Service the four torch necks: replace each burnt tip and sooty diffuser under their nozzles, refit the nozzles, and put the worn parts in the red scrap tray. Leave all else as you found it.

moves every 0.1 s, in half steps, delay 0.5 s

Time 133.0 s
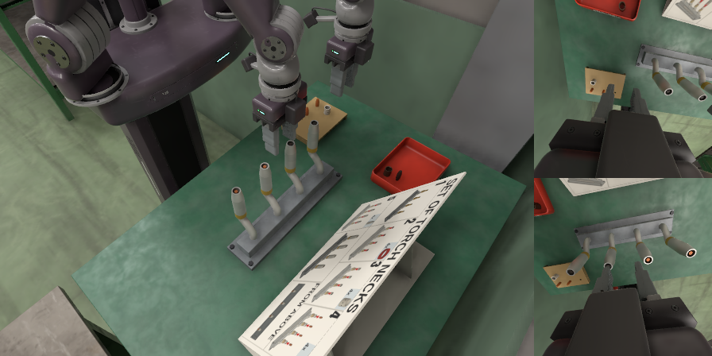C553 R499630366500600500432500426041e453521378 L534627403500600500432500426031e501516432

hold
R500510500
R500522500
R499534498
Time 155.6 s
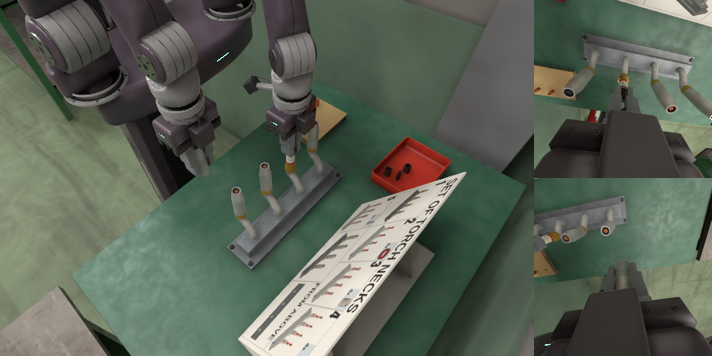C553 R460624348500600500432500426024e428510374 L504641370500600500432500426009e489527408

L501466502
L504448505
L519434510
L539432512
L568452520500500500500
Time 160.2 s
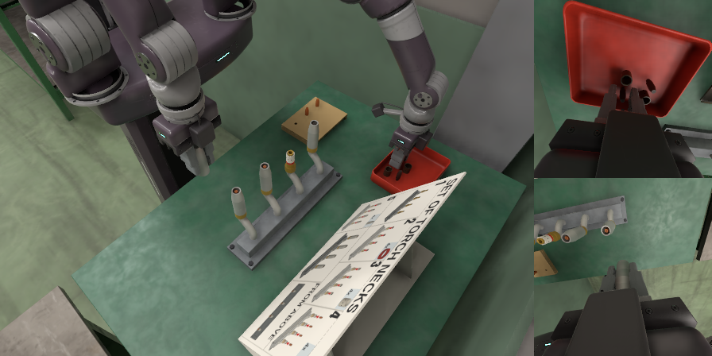C553 R461624348500600500432500426024e428510374 L576678390500600500432500426024e535571417

L454470540
L434486556
L420494569
Re500500500 L413498574e485446521
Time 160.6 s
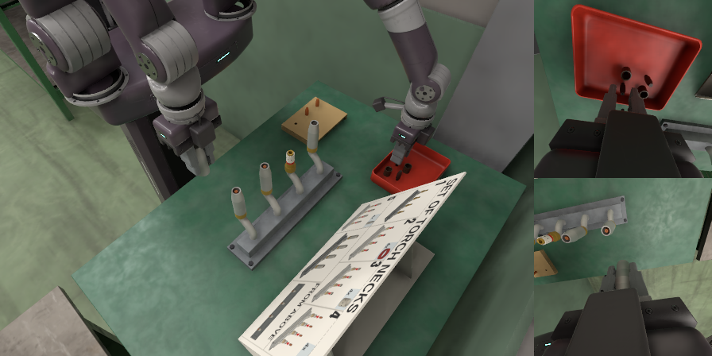C553 R461624348500600500432500426024e428510374 L575672390500600500432500426024e534566418

L410498577
L412496576
L412498576
L411498574
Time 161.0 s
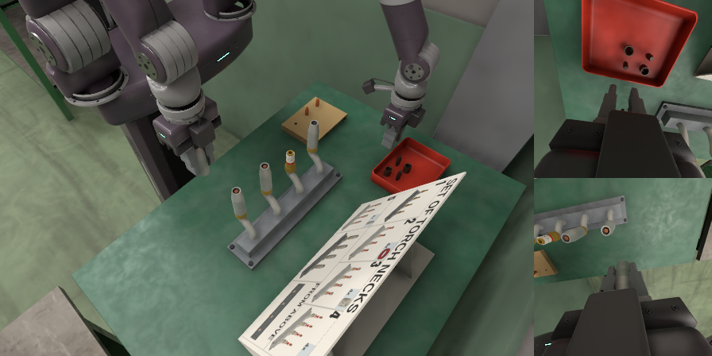C553 R461624348500600500432500426024e428510374 L567665398500600499432500426024e530553421

L411498574
L411498574
L418498569
L431502560
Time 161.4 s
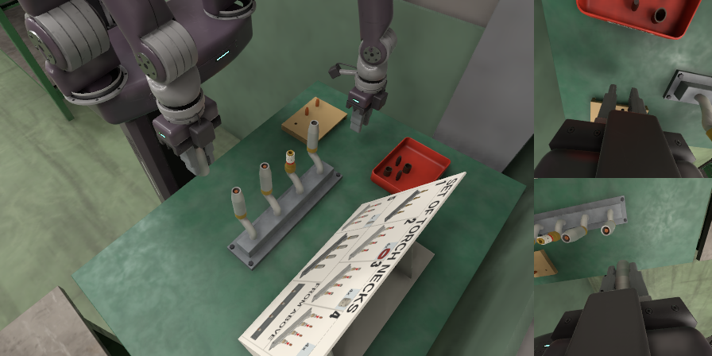C553 R461624348500600500432500426024e428510374 L547665415501600499432500426024e526541427

L446508548
L466516529
L482520514
hold
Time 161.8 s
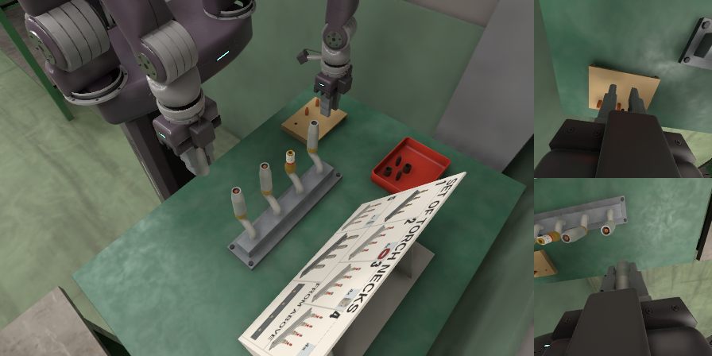C553 R461624348500600500432500426024e428510374 L529665430501600500432500426024e524538433

L496504501
hold
hold
L500508500
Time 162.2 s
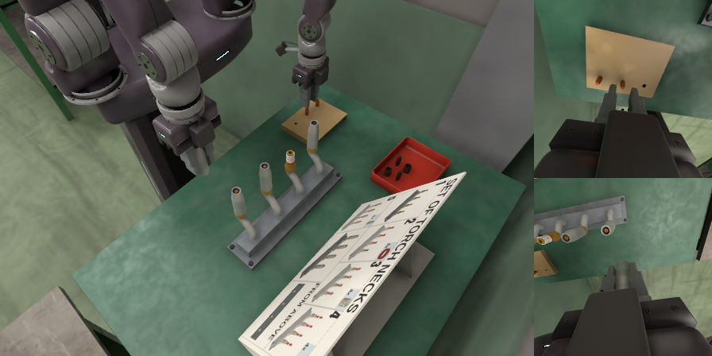C553 R461624348500600500432500426024e428510374 L520667438500600500432500426024e525540436

L504520499
Re498500501 L502532499e524536490
L500536500
L498528501
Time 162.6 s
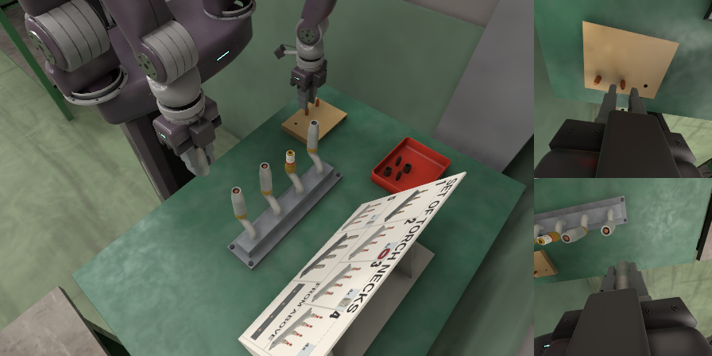C553 R461624348500600500432500426024e428510374 L519669438500600500432500426024e526542435

L498516501
L498506501
L498502501
hold
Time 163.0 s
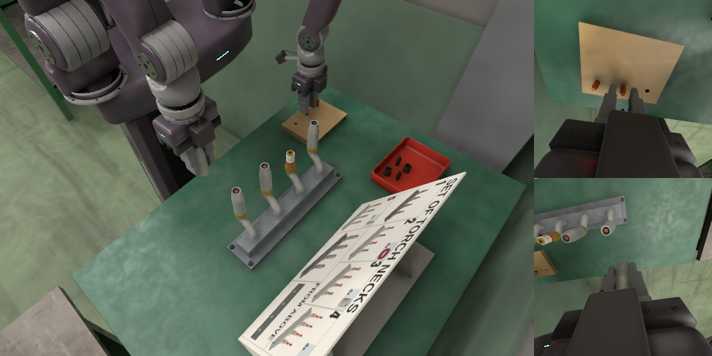C553 R461624348500600500432500426024e428510374 L520674438500600500432500426024e528547434

hold
L498498501500500500482
hold
hold
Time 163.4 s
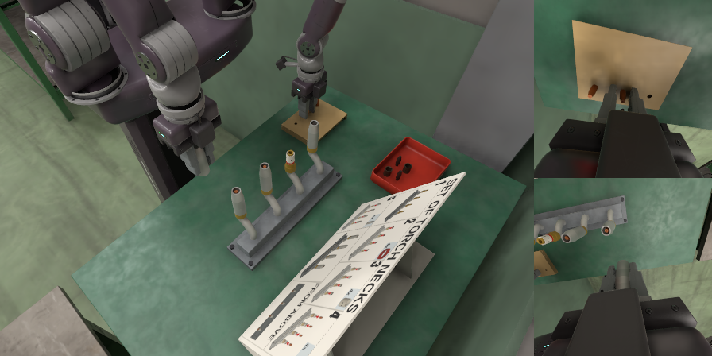C553 R461624348500600500432500426024e428510374 L520677438500600500432500426024e531551433

hold
hold
hold
L498492501
L498484501
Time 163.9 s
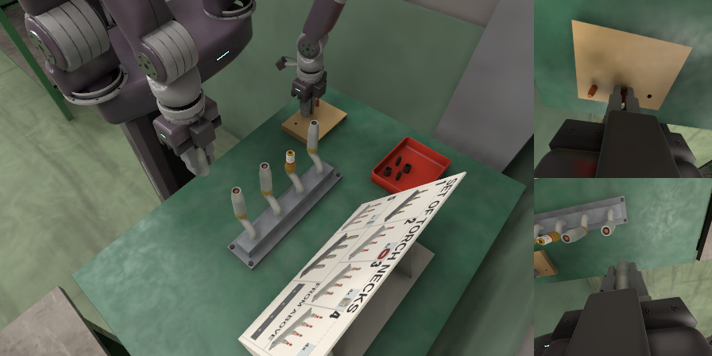C553 R461624348500600500432500426024e428510374 L520677438500600500432500426010e531552433

L498468501
L497450499
L496426489
L491412473
L488410453500500500500
L483416436
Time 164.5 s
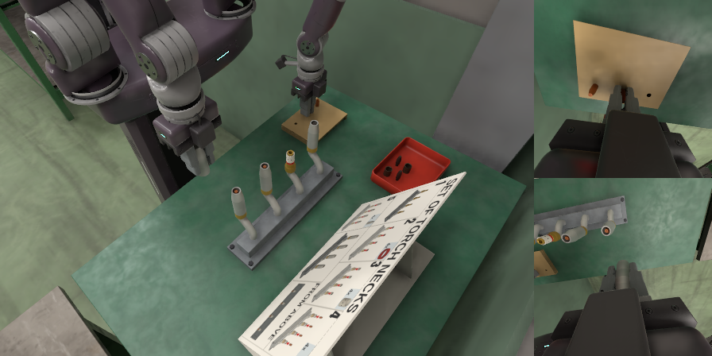C553 R461624348500600500432500426024e428510374 L520676438500600500432500426009e530550433

L481422426e410432486
Re499500498 L480424424e412442496
L481424426
L480424422
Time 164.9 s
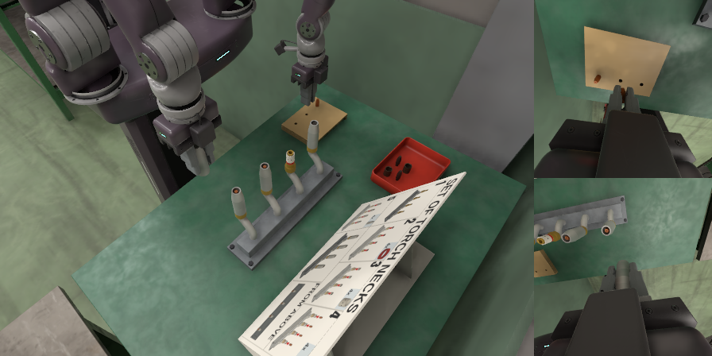C553 R461624348500600500432500426024e428510374 L519662435500600500432500426009e522535434

L479430420
L479432416
L477444410
L474454403
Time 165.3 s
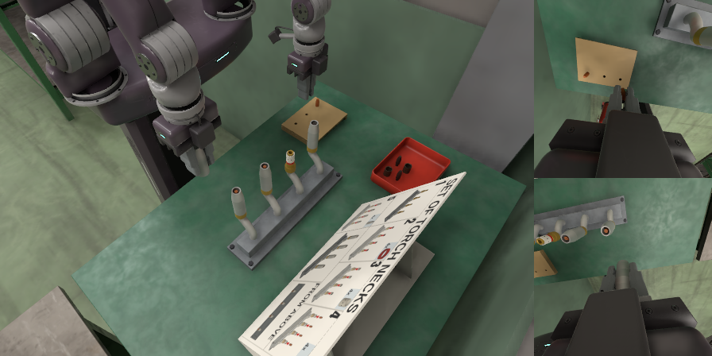C553 R460624348500600500432500426024e428511374 L516646421501600500432501426009e504520431

L473470399
L473484401
L476502406
L479520420
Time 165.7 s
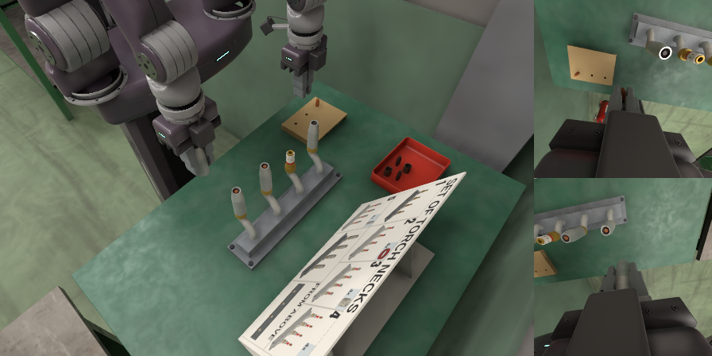C553 R460624348500600500432500426024e428510374 L512631404501600500432500426009e491512431

L485538441
L490548465
L494548485
L497540497497500499500
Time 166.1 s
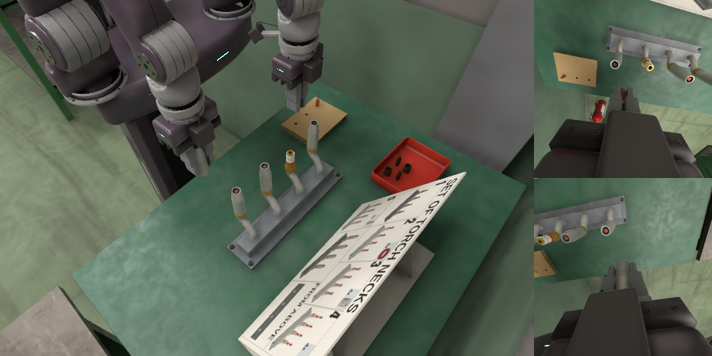C553 R460624348500600500432500426024e428510374 L506624381500600500432500426009e487515421

L498526501
L499516503
hold
L499502503
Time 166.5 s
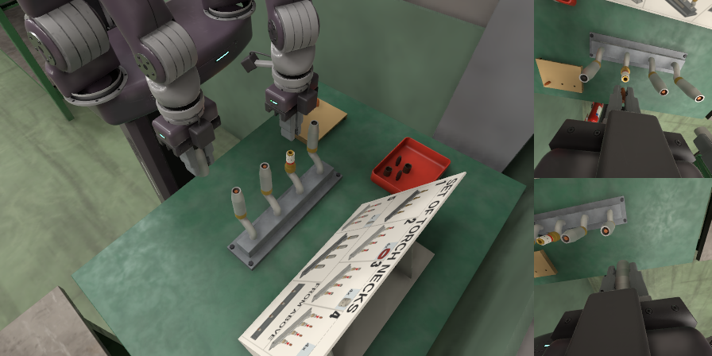C553 R460624348500600500432500426024e428510374 L504632370499600500432500426009e488522412

hold
hold
hold
hold
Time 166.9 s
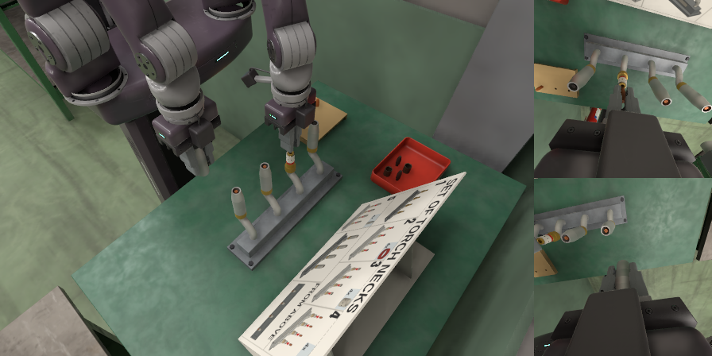C553 R460624348500600500432500426024e428510374 L503637370500600499432499426009e488524410

hold
L501498504
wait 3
L498500501
L499504503
L499506503
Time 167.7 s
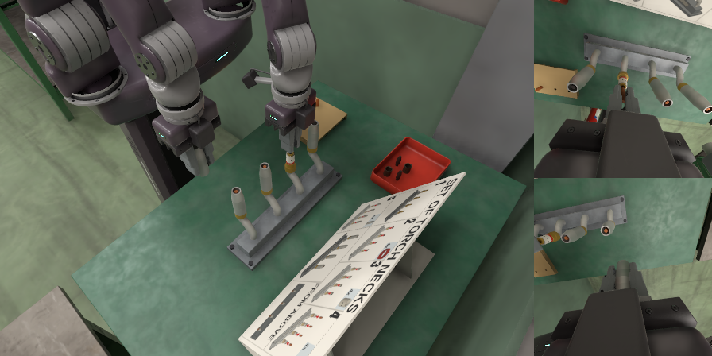C553 R460624348500600500432500426024e428510374 L504637370500600499432499426009e488524410

L499508503
L499508503
L499510503
L499510503
L499508503
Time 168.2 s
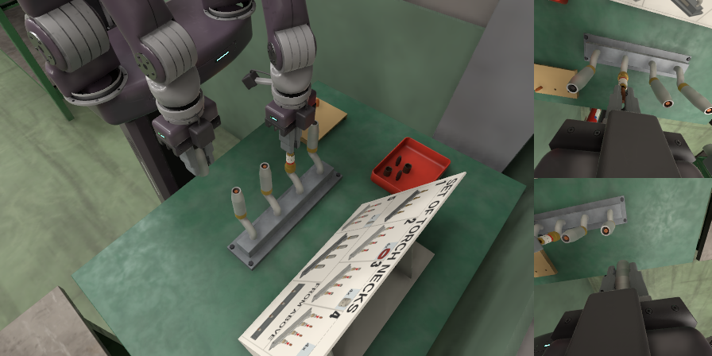C553 R460624348500600500432500426024e428510374 L504638370500600499432500426009e489525409

L499506503
hold
hold
L499498503
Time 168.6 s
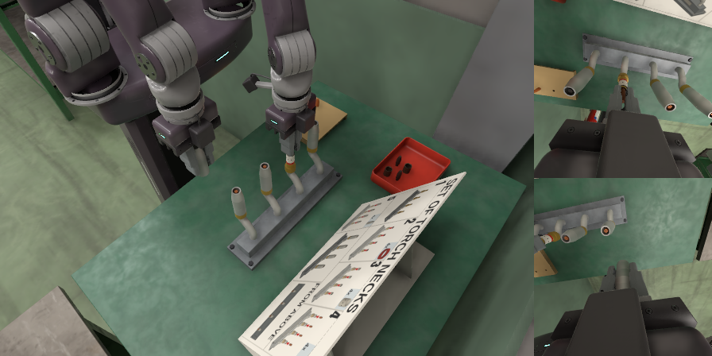C553 R460624348500600500432500426024e428510374 L504640370500600499432499426009e489526408

hold
hold
hold
L499498503500500500515
hold
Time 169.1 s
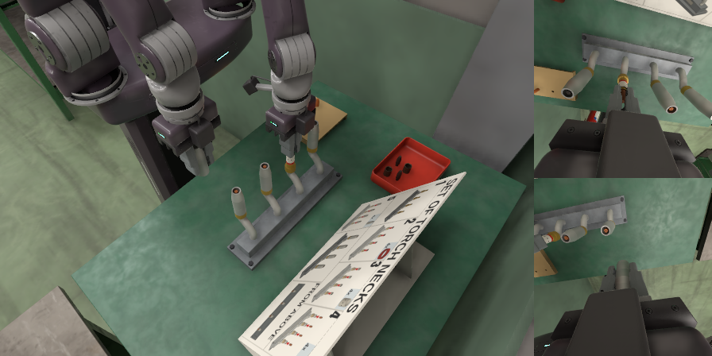C553 R460624348500600500432500426024e428510374 L504641370500600499432499426009e489527408

hold
hold
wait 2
L499494503
L499482503
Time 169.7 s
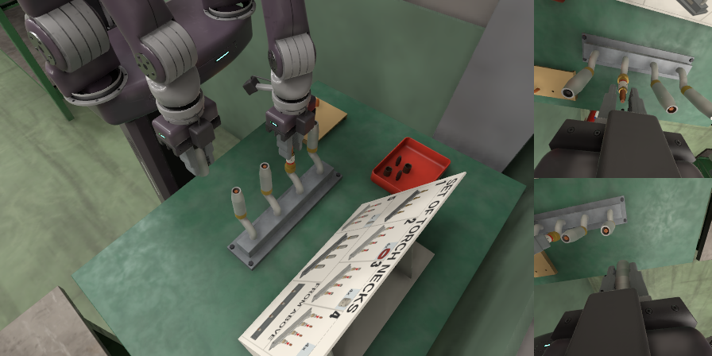C553 R460624348500600500432500426024e428510374 L504641370500600499432500426024e489527408

R504498505 L499466503
R513498510 L502444506
R531496518 L512438514
R553496530 L527450530
R575498541 L543470549
R588498549 L558486565
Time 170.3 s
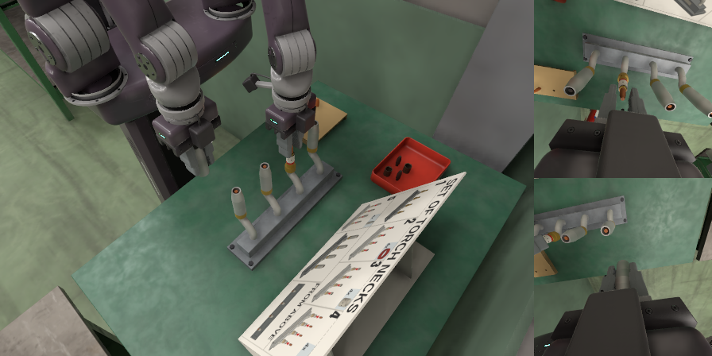C553 R461624348500600500432500426024e428510374 L504639370500600499432499426024e489526408

R591498550501500497500 L566496575
R592496552 L571500581
R587496549 L571498581
R579498546 L571498579
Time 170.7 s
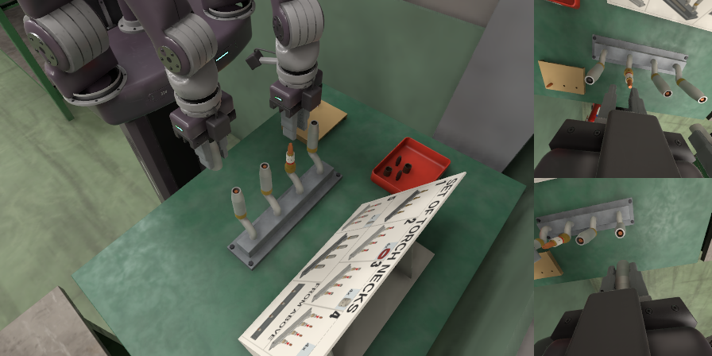C553 R469624352499600500432499426024e431511375 L507628374500600499432499426024e488519415

R569504539 L572498579
R555516530 L572500579
R539528521 L570500578
R520542512 L566500573
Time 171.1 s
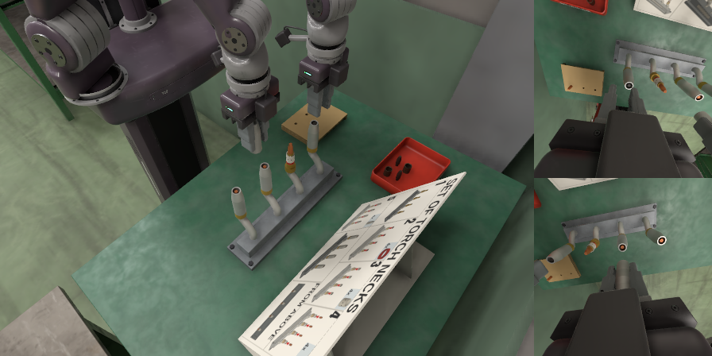C553 R488624362499600500432499426024e442515378 L521627389499600499432499426024e494516424

R506548504 L556498564
R498544501 L537498545
R496534500 L522498528
R497520499 L509498512
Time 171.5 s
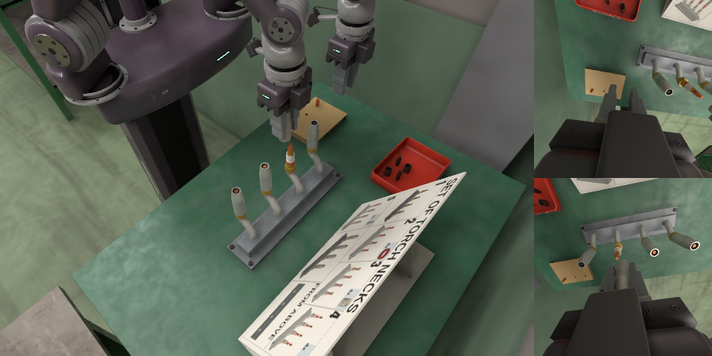C553 R502627370500600500432500426024e453521381 L538627407499600499432499426024e504516434

R497508499 L501498502502500499500
R496502500
R496500500
hold
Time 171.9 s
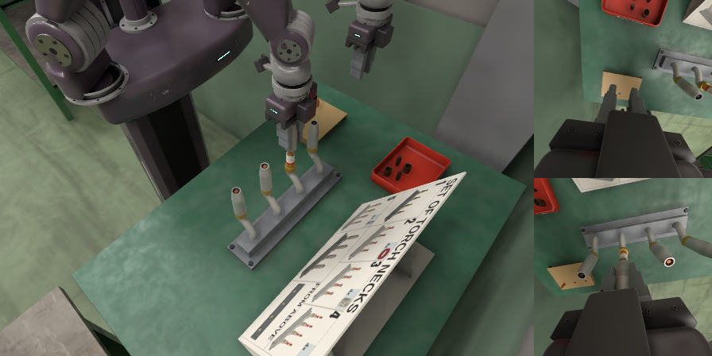C553 R503637370500600500432500426024e458526380 L548627418500600499432499426024e508516439

R498498501
hold
hold
L496498500
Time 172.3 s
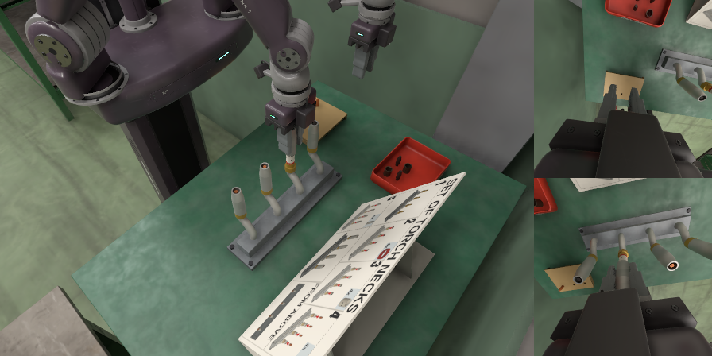C553 R503638370500600500432500426024e459527380 L548627418500600500432500426024e509517439

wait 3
R497502499
R496504500
R496506500
R497506499
R497506499
R497504499
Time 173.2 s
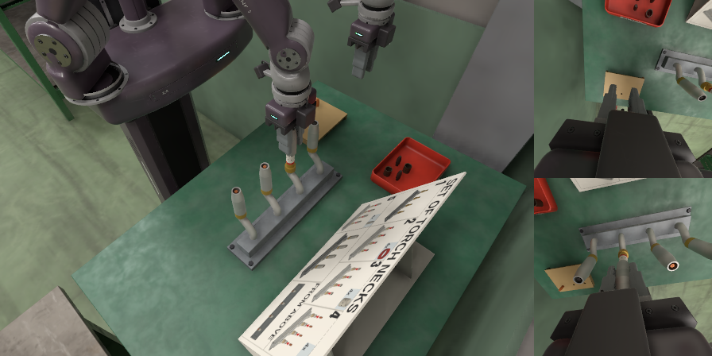C553 R503638370500600500432500426024e459527380 L548627418500600500432500426024e508517439

hold
hold
R496498501
hold
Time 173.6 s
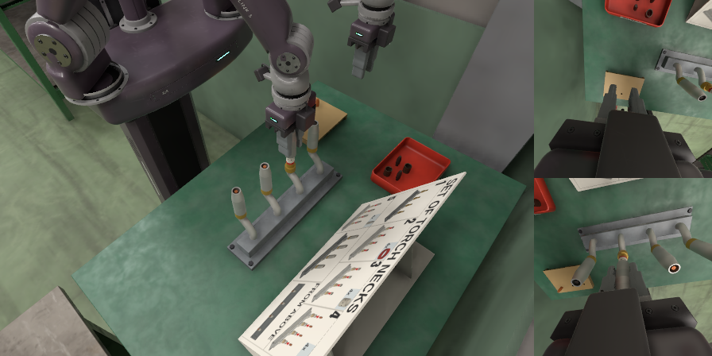C553 R503640370500600500432500426024e460528379 L548627418500600500432500426024e508517439

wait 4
R496498500
hold
hold
hold
R497510499
R498522501
R498526501 L497498499
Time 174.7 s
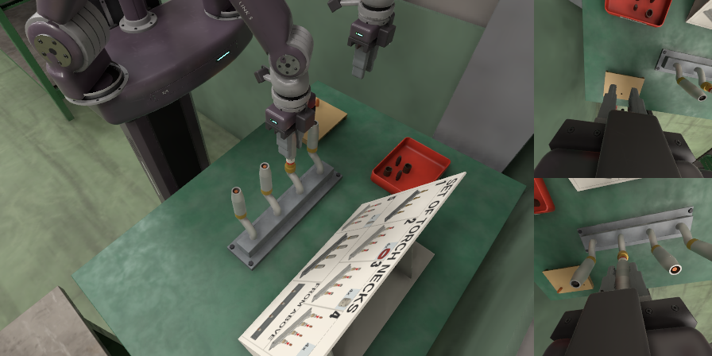C553 R503641370500600500432500426024e460528379 L548627418500600500432500426024e508517439

R497522499
R497518499
R498514501
R496516500
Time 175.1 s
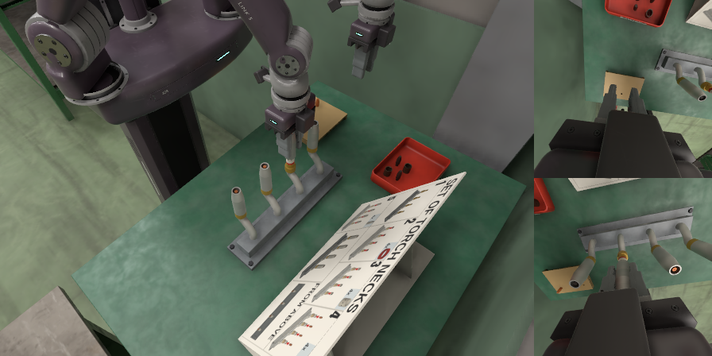C553 R503642370500600500432500426024e461530379 L548627418500600500432500426024e508517439

R496520500
R496522500 L497498499
R496524500
hold
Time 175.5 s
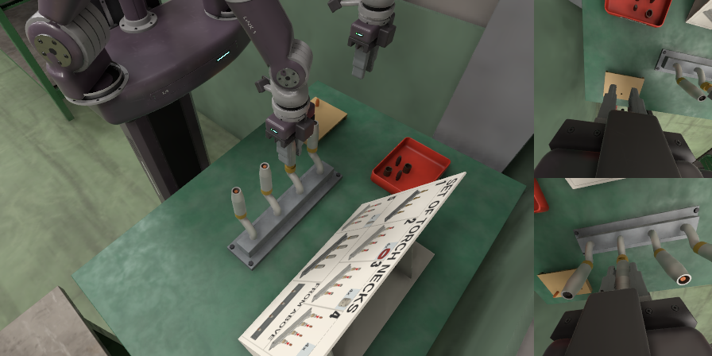C553 R503647370500600500432501426024e463532379 L548627418500600500432500426024e508517439

hold
R496506500
R496496500
R496494500
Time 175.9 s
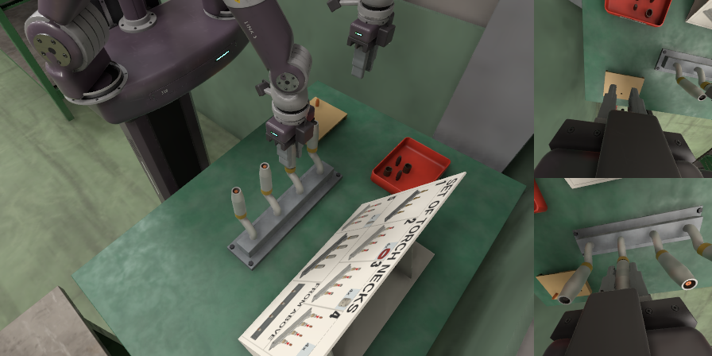C553 R503649370501600500432501426024e464534378 L548627418500600500432500426024e509517439

hold
hold
hold
R496496500500500500517
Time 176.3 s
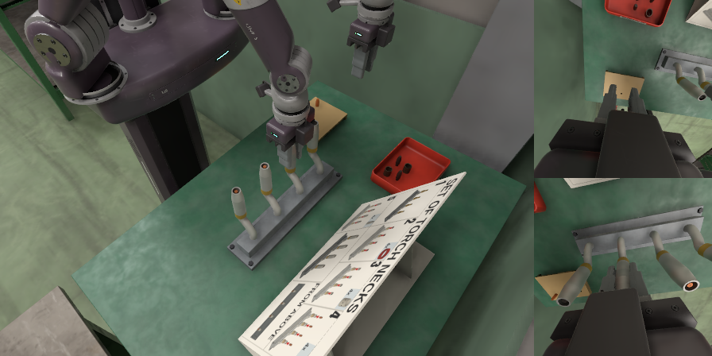C553 R503650370501600500432500426024e464534378 L548627418500600500432500426024e509517439

R496498500
hold
R497496499
R497486499
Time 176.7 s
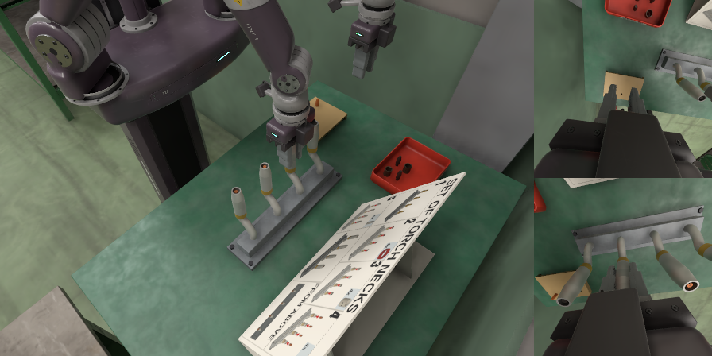C553 R503650370500600500432501426024e464534379 L548627417500600500432500426024e508517439

R497472499
R496446501
R499426503
R500422506
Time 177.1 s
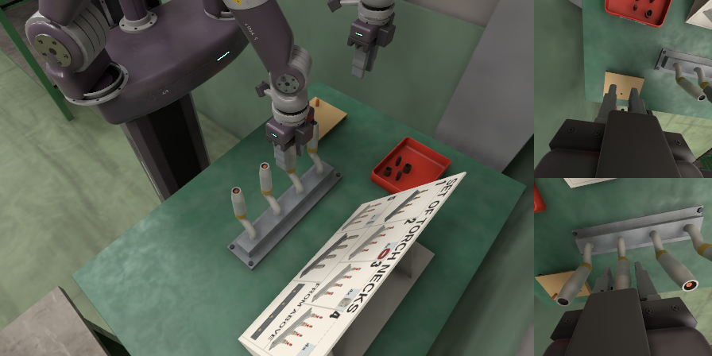C553 R503649370500600500432500426041e464534378 L548627418500600500432500426024e508517439

R510434513
R528458532
R543480549
R552496559
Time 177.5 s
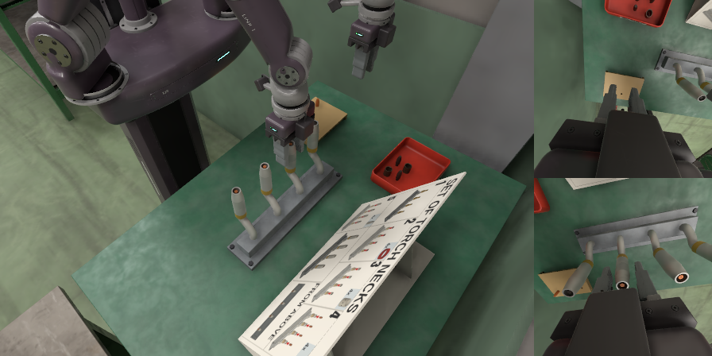C553 R503644370501600500432501426041e461530379 L548627417500600500432500426024e508517439

R551504557
R533514539
R514518518
R502514506
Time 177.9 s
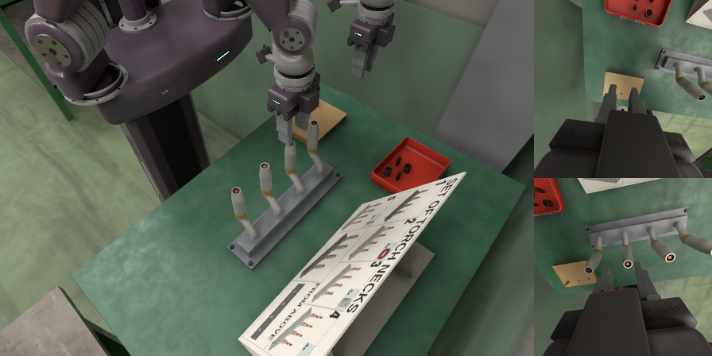C553 R506631373501600500432501426041e457524382 L548627417500600500432500426024e508517439

hold
hold
hold
R498508501
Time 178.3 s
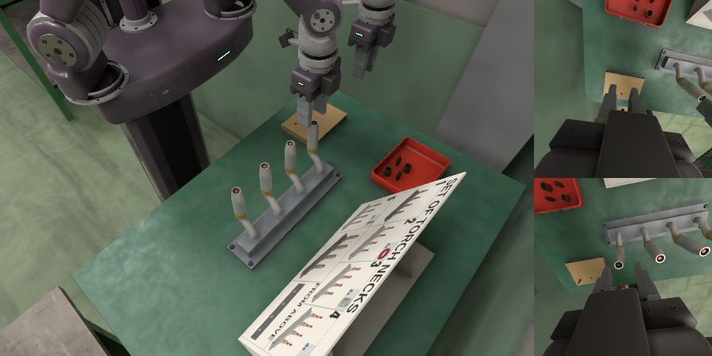C553 R516632384500600500432500426041e463528387 L548627418500600500432500426024e508517439

R500522500
R500536500
R499544498
R497552499
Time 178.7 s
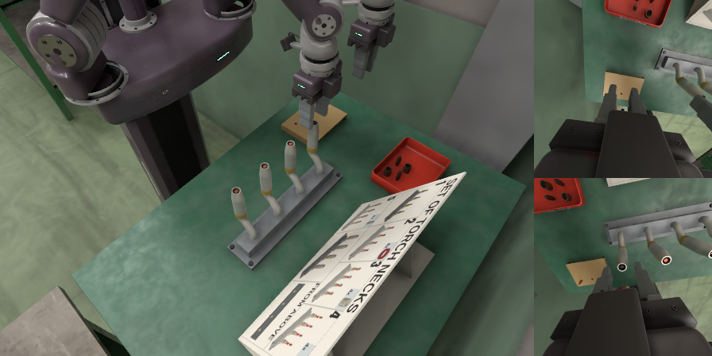C553 R516634385500600500432500426041e464530388 L548627417500600500432500426024e508517439

R497556499
R498540501
R498518501
R496504501
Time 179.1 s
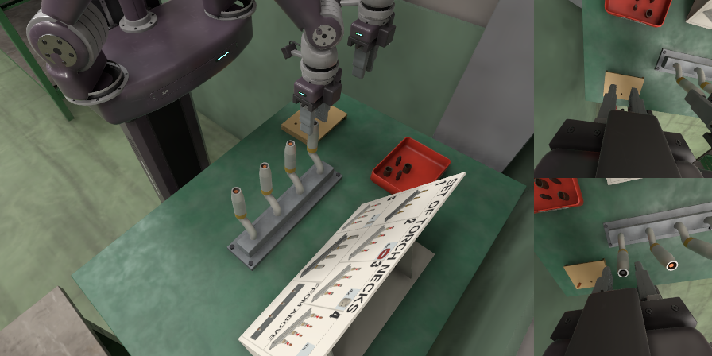C553 R517639385500600500432500426041e466532388 L548627418500600500432500426024e508517439

R496500500
hold
R497500499500500500472
hold
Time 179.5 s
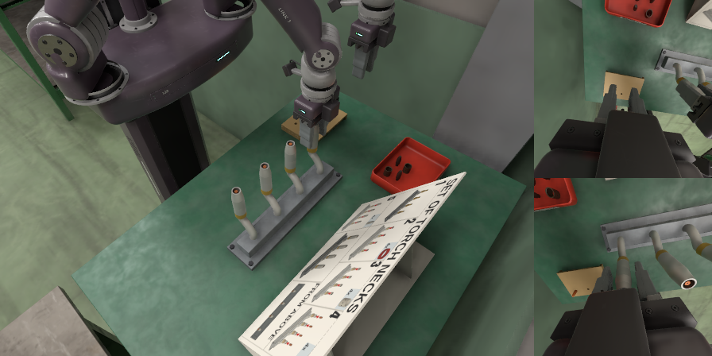C553 R517649385500600500432500426041e470539387 L548627418500600500432500426024e508517439

R498498501
hold
hold
hold
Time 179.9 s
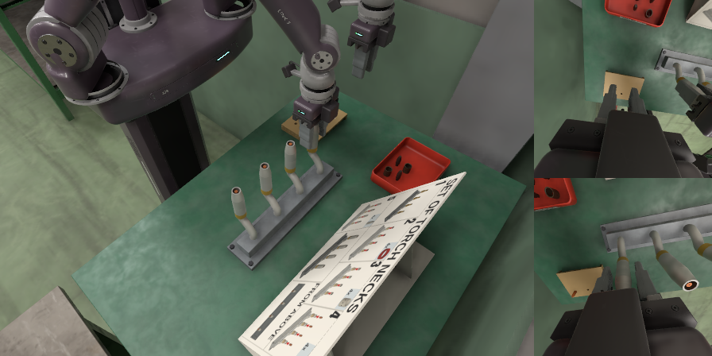C553 R517649384500600500432500426041e470539387 L548627418500600500432500426024e508517439

R497492499
R497484499
R496474500
R496462500
R496448500
R496444500
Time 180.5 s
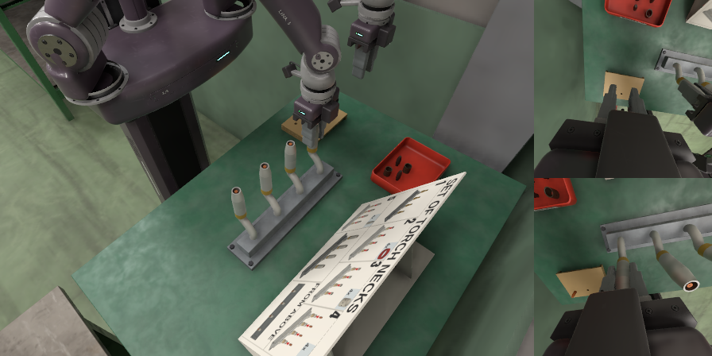C553 R517650385500600500432500426024e470540387 L548627418500600500432500426024e508517439

R496440501
R498440501
R497450499
R496464500
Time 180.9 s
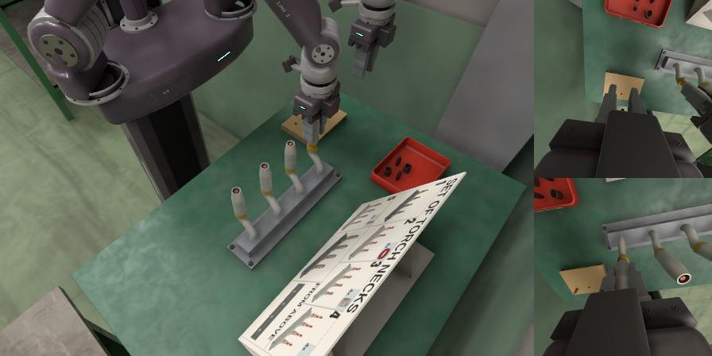C553 R517643384501600500432501426024e468535388 L548627418500600500432500426024e508516439

R496480500
hold
hold
hold
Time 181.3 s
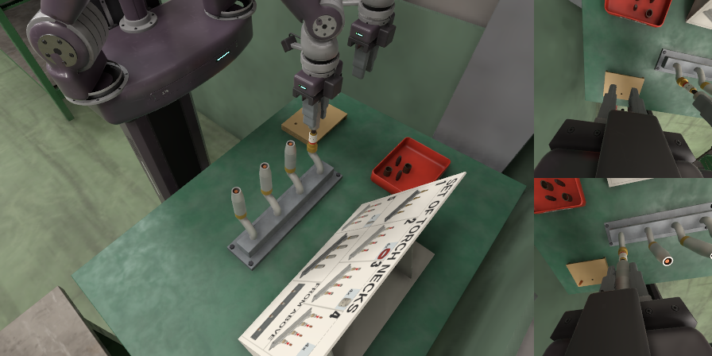C553 R517632384500600500432500426024e463529388 L548627418500600500432500426024e508517439

R496484500
R487472494 L495498498500500500509
R464470484 L485496489
R437478471 L473496476
R414486457 L451496453
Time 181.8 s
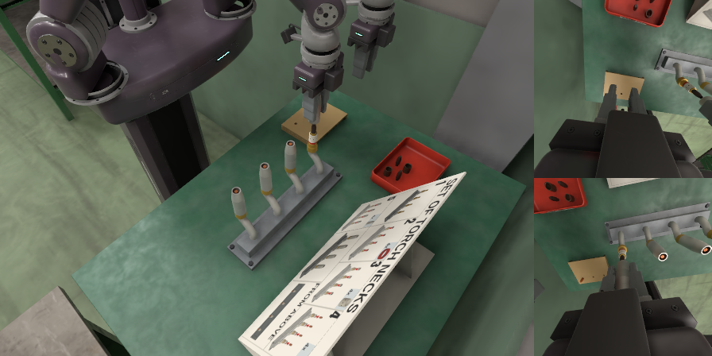C553 R517629384500600500432500426024e462528388 L548627418500600500432500426024e508517439

R400494449 L435496434
R395498447 L424496423
R395500447 L420496418
R400500449 L420496418
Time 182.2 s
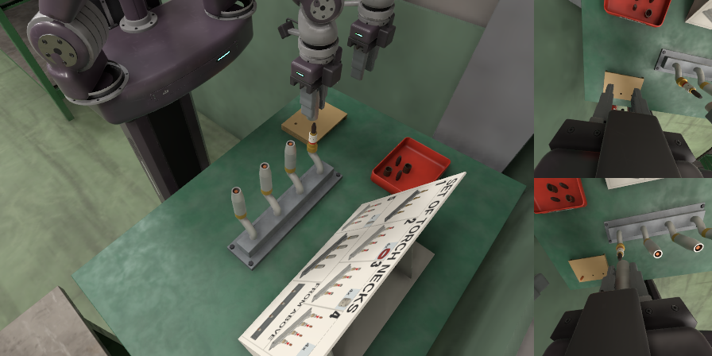C553 R514626383500600500432501426024e459524387 L547627417500600500432500426033e508516438

R408500453 L424500423
R428498464 L438514436
R452498478 L455526453
R477498490 L474530474
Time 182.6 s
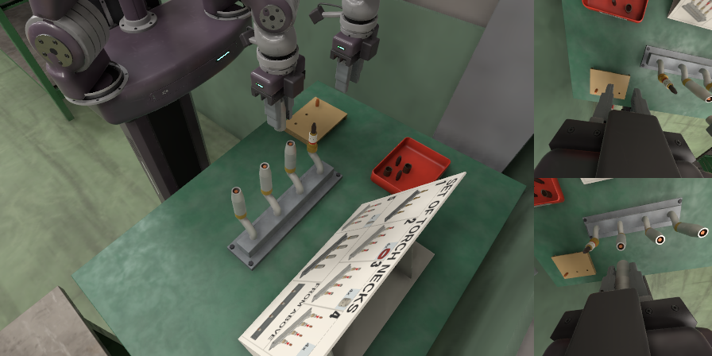C553 R495624373501600501432501426024e446517383 L535627404500600500432500426033e502516432

L490524491
L497512499
hold
hold
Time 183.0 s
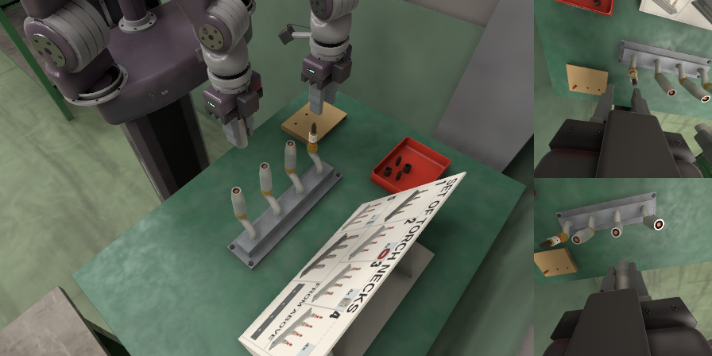C553 R476624363501600501432501426024e434512379 L519629387500600500432501426033e494518422

hold
L499510503
L501522502
L501528502
